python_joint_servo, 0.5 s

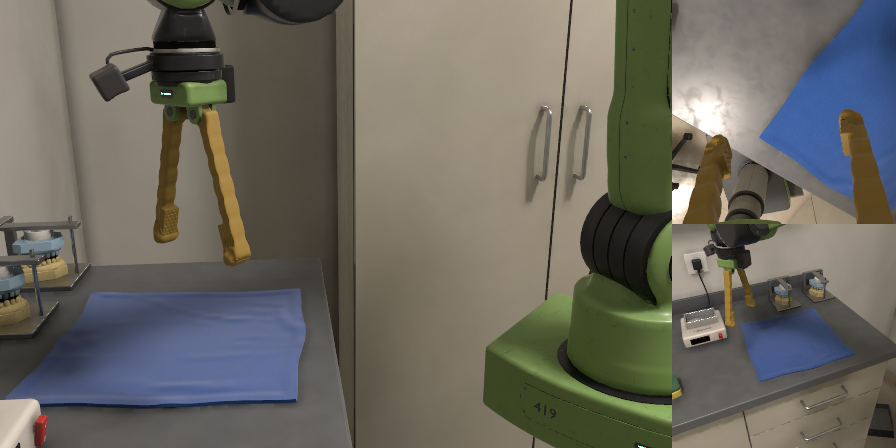R joints 30 5 111 0 89 -30, 553 -289 192, 0 0 -100, 0 -100 0, 96. Torso joints 172. Camera 937 220 392, -73 -62 -28, -65 76 -1
arm.servo_j([0.522, 0.096, 1.929, 0.006, 1.558, -0.522])
arm.gripper.move(0.096)
torso.move(0.172)

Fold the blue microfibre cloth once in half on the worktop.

arm.servo_j([0.515, 0.069, 2.006, 0.004, 1.560, -0.265])
arm.gripper.move(0.058)
